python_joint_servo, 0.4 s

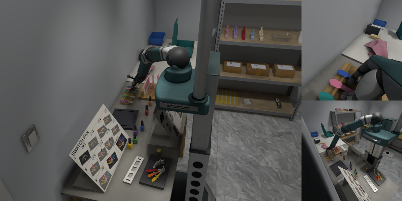R joints 53 105 42 -9 44, 499 -533 33, 46 8 -89, 6 -100 -6, 11, tips 15 28 124, 16 64 125, 6 44 74. Torso joints 935. Base. Camera -74 1110 1193, 20 -77 -60, -97 -23 -3
arm.servo_j([0.931, 1.834, 0.726, -0.150, 0.759])
arm.gripper.move(0.011)
arm.move_thumb(0.015, 0.028, 0.124)
arm.move_index(0.016, 0.064, 0.125)
arm.move_middle(0.006, 0.044, 0.074)
torso.move(0.935)
base.move(0.000, 0.000, 0.000)

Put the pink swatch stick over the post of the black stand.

arm.servo_j([0.930, 1.895, 0.636, -0.125, 0.761])
arm.move_index(0.015, 0.065, 0.125)
base.move(0.000, 0.000, -0.001)
